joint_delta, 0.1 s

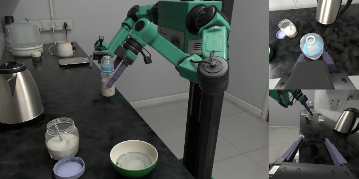R joints 73 88 -118 103 3 55 -134, 400 -192 104, 26 94 -23, 96 -27 0, 80. L joints 37 51 -57 144 22 -97 72, 453 131 141, 64 1 -77, 3 -100 1, 48. Torso joints 780. Camera 656 912 441, -34 -86 -38, -93 37 0

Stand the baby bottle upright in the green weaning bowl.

R499498499499502500497500 L379476632495456463451495 T501
